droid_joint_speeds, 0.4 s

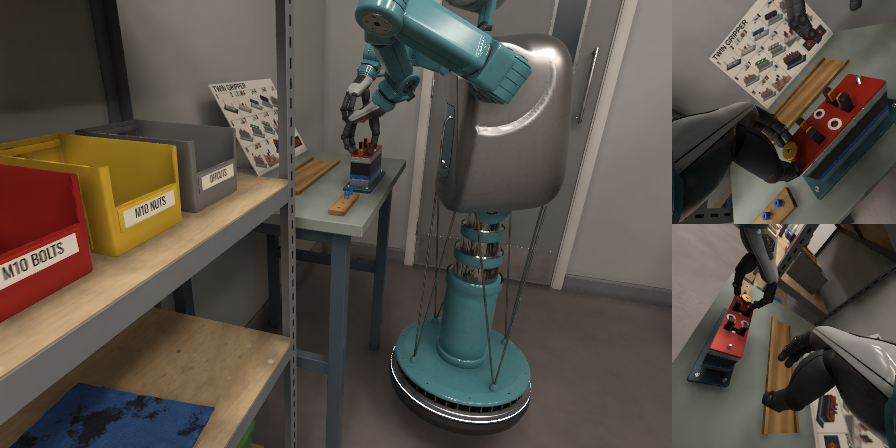R joints 118 62 -104 131 89 -50 16, 411 -151 1017, 0 1 -100, 56 83 1, 52, tips 15 13 125, 24 80 125, 7 80 125. L joints 128 26 -121 142 52 -65 110, 375 62 965, 0 -1 -100, -95 32 0, 35, tips 15 -22 125, 24 -72 125, 6 -72 125. Torso joints 278. Base. Camera 297 1230 1210, 11 -92 -37, -99 -13 3

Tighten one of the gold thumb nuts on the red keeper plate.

[-0.01, 0.00, -0.01, 0.00, -0.01, 0.01, 0.00, 0.45, 0.000, 0.000, 0.000, 0.000, 0.000, 0.000, 0.000, 0.000, 0.000, -0.07, -0.29, 0.14, -0.09, 0.30, -0.48, 0.67, 0.63, 0.000, 0.000, 0.000, 0.000, 0.000, 0.000, 0.000, 0.000, 0.000, 0.004, 0.000, 0.000, 0.000]
